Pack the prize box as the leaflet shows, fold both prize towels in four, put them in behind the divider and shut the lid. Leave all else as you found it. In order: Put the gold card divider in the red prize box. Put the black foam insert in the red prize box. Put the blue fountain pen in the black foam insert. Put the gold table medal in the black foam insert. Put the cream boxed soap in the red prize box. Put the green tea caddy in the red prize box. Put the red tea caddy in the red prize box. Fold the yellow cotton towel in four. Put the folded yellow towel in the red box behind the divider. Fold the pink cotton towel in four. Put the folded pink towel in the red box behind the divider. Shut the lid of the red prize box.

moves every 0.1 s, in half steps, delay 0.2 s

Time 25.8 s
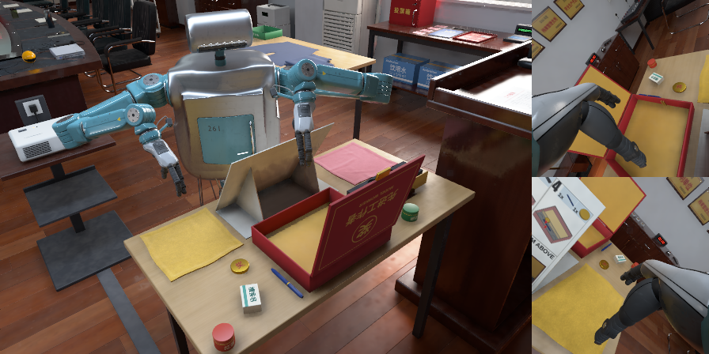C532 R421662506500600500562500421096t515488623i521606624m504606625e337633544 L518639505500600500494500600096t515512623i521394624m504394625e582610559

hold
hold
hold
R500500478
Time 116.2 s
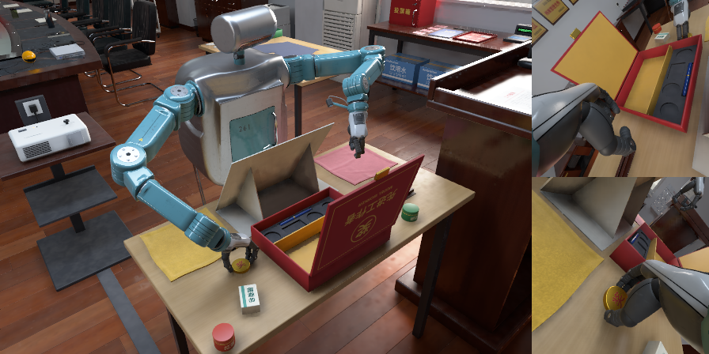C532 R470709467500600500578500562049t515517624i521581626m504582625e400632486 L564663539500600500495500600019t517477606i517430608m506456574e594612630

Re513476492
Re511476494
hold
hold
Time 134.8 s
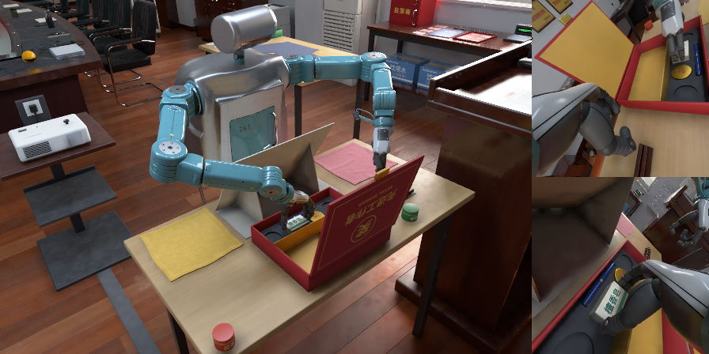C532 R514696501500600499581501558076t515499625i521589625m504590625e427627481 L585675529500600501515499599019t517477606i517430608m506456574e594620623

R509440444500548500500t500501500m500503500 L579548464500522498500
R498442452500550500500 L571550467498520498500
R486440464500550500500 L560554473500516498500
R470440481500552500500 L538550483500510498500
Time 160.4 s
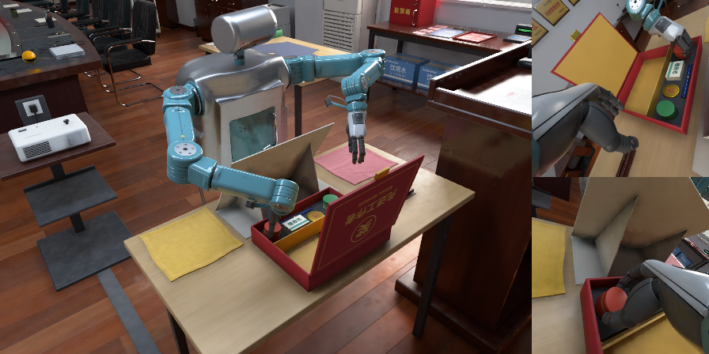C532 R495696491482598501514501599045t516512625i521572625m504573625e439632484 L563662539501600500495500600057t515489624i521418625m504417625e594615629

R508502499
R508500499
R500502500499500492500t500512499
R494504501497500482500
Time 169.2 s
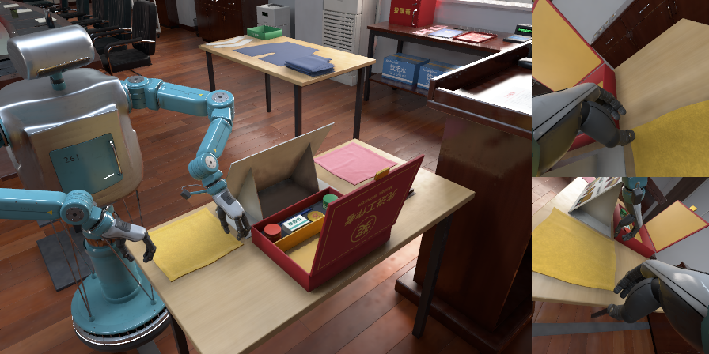C532 R405691457499600500600501503025t515527624i521567625m504568625e315622444 L465699488500600500418500557025t516471623i521433624m504430625e455631573

R561522510498552498500 L500500500
R556528509500548498500
R539534505500534498500
R521536502498518500500
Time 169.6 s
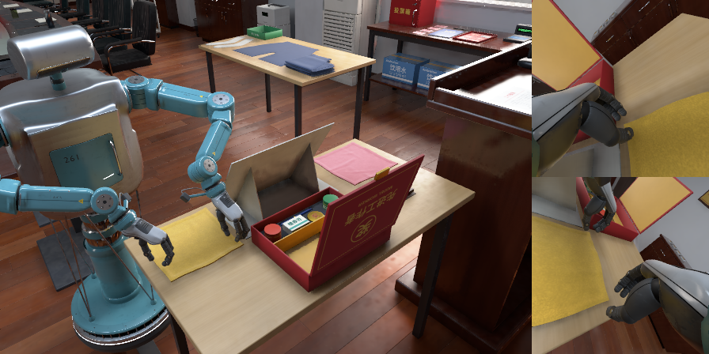C532 R418695459500600501594501467030t515524625i521569625m504569625e328627451 L464701489500600500418500557028t515474624i521431625m504431626e455632573

R506524501498508500500
hold
hold
hold
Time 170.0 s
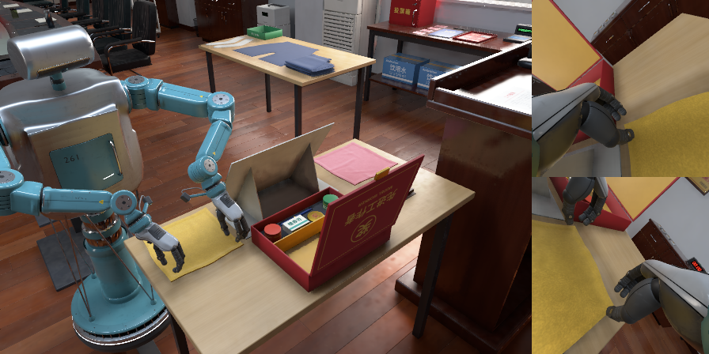C532 R422701460500600500589500455030t515524625i521569625m504569625e332631454 L464700489500600500418500557030t515475624i521431625m504431626e455632573

R494518499 L494518501
R488536500e496514501 L488536500
R490542500 L490542500
R496532501 L496534501
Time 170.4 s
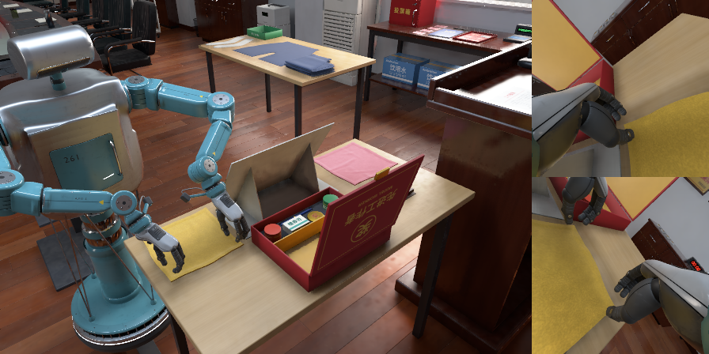C532 R421703460500600500589500455030t515524625i521569625m504569625e331632454 L463703489500600500418500557030t515475624i521431625m504431626e454634573

R500520502 L498520502
hold
R500502500 L500502500
hold
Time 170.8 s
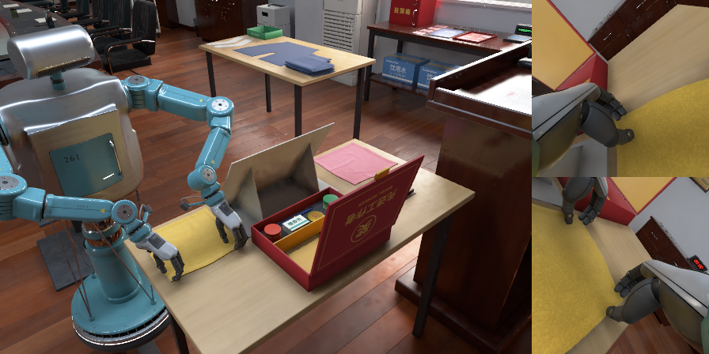C532 R420709460500600500589500455030t515524625i521569625m504569625e331635455 L462708489500600500418500557030t515475624i521431625m504431626e453636572

hold
Rt500506500i500496500m500495500 L500502500t500496500i500505500m500505500
R500504500 L500504500
Rt500506500i500496500m500495500 Lt500496500i500505500m500505500
R500506500t500505500i500496500m500495500 L500504500t500496500i500505500m500505500
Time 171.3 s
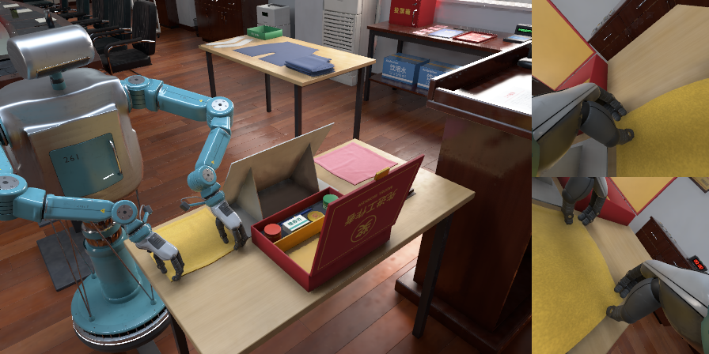C532 R420709460500600500589500455024t515527625i521567625m504566625e331635455 L462709489500600500418500557024t515473624i521434625m504434625e453636572

Rt500505500i500496500m500495500 L500506500i500505500m500505500
Rt500506499i500496500m500495500 Lt500496500i500505500m500505500
R500506498t500506499i500495500m500495500 Lt500496500i500505500m500505500
Rt501506500i500495500m500495500 Lt500496500i500505500m500505500
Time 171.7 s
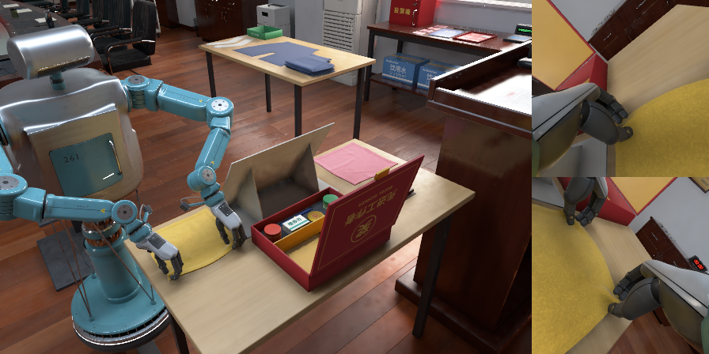C532 R420709460500600500589500455014t515532625i521562625m504560625e331635455 L462709489500600500418500557015t515470624i521440625m504440625e453636572

Ri500495500m500495500 L502506500t501495500i500505500m500505500
Rt500504500i500495500m500495500 Lt501495500i500506500m500505500
Rt500506500i500495500m500495500 Lt500494500i500506500m500504500
Rt500507500i500494500m500494500 Lt500494500i500506499m500505500
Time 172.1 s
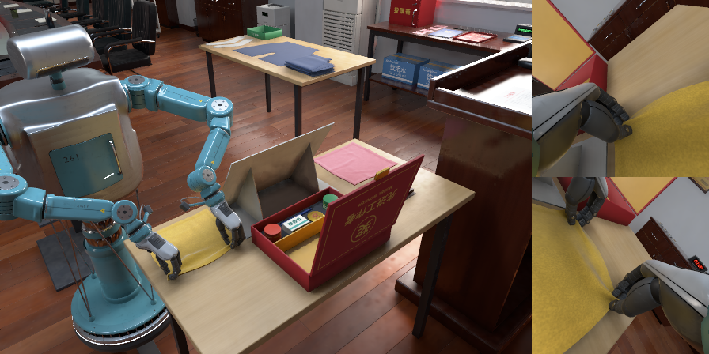C532 R420709460500600500589500455005t515536625i521557626m504555626e331635455 L462709489500600500418500557006t515467625i521445626m504447625e453636572

Rt500503499i500494499m500494499 Lt500498499i500507498m500505500
Ri500492498m500497499 Lt501495499i500504499m500501500
Rt501513496m501495497 Lt502481494i498512495m501504497
Rt502528490i498485494m501491496 L500506502t504467487i497520491m501508495
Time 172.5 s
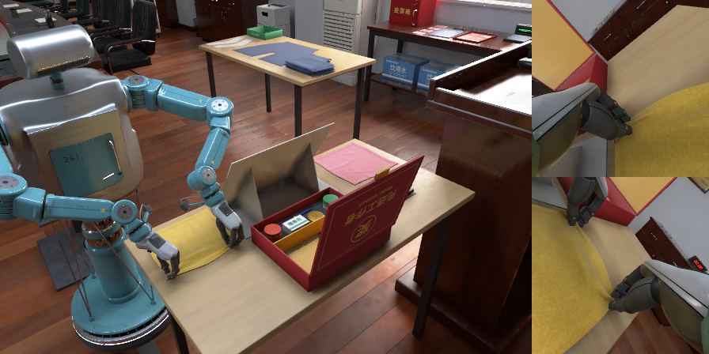C532 R420708460500600500589500455003t515535626i522553626m504552626e331635455 L462709489500600500418500557003t514468625i522449626m504450626e453636572

R498506500t504540481i497477488m501487493 Lt506458479i497526486m501512493
Rt505543478i497474486m501486492
hold
Li497525486
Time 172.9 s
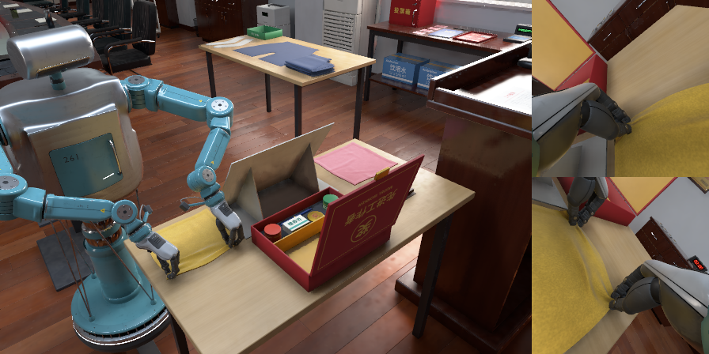C532 R420709460500600500589500455000t515537626i521552626m503551626e331635455 L462709489500600500418500557000t514465625i521451625m504450625e453636572

hold
R498502500 L501502504
R488488512497500494500 L491486516497500494500
R478468526494500489500 L481468530492500489500
R472448537491500485500 L472448539489500484500
R469442542491500483500 L469440544489498482500
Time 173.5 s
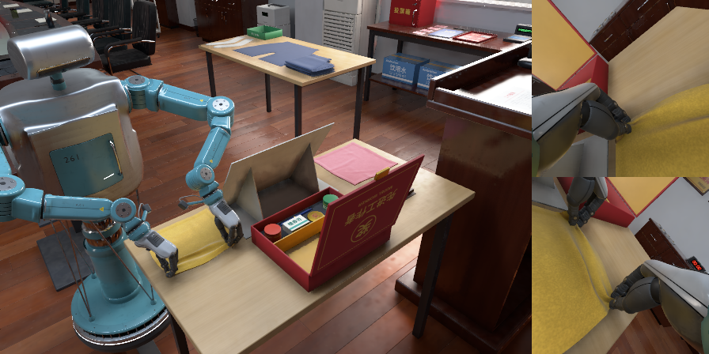C532 R418706463504600498589495455000t515538626i521553626m503551626e328634453 L460706492503600497418504557000t514464625i521451625m504450625e454635576

R467442542491500481500 L469438544489498484500
R467442542491500481500e475486482 L467440544489500484500
R464450549491500481500e482490487 L464448549486500480500e504488536
R461464554488500480500e484506493 L461464554486500478500
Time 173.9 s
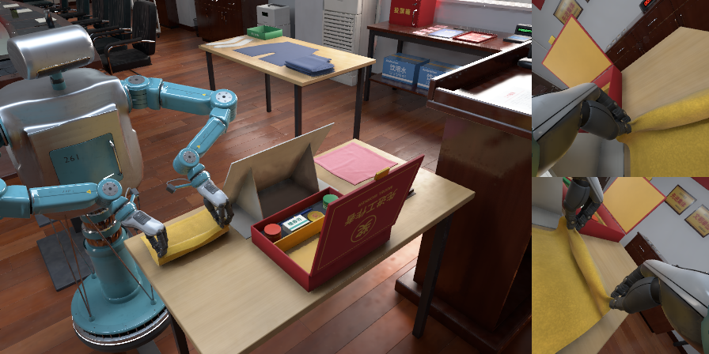C532 R412693472518598491588480456000t515538625i521553626m503551626e322631448 L454693501516598489419520555000t514464625i521450625m504450625e456633585

R459494556488500478500e488532502 L459492556486500478500
R461522554488500478500e493550509 L459522556488500480500
R464542549490500479500e498560514 L460542552489500482500
R467550546491500481500e499564520 L463550545489500482500
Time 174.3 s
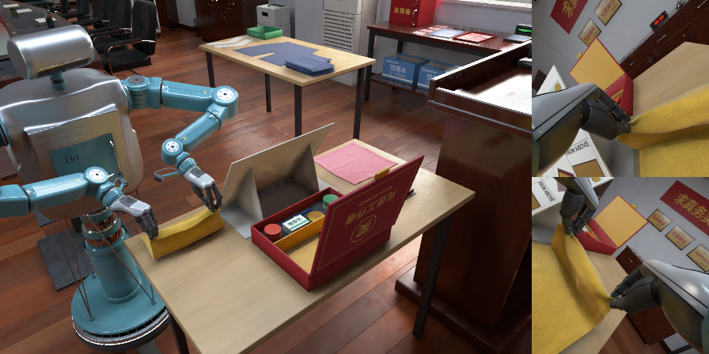C532 R404690482533593483583463458000t516539625i521553626m503551626e319637448 L446690512531593478424538552000t514464625i521450625m503450625e455635591

R469554544491500481500e498566525 L465554543489500482500
R469552544491500481500e499562529 L467552544489498482500
R472546537491500485500 L470546540489500486500
R479536530494500487500 L477536530492500489500
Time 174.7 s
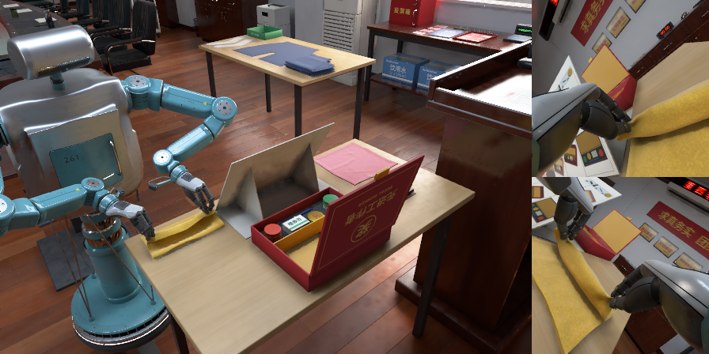C532 R398700492546586477577449461000t515539625i521553626m503551626e319650453 L439700521543586471429552548000t514463625i521450626m503449626e452646591

R489520518 L487522518495500493500e487528506
R495508507498500498500 Le493514507
hold
hold
